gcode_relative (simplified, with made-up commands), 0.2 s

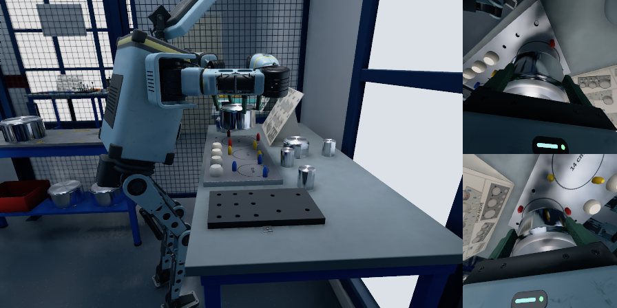R 442 -150 194, -2 10 -99, -96 -26 -1, 98. L 395 16 188, 7 -25 -97, 96 28 0, 98. Base. Camera -290 -1111 406, 51 79 -34, 84 -54 -1

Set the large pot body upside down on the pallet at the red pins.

T1 G91 G1 X0.0 Y0.0 Z0.0 A0.0 B0.0 C0.0 S96.4
T2 G91 G1 X0.0 Y0.0 Z0.0 A0.0 B0.0 C0.0 S96.0
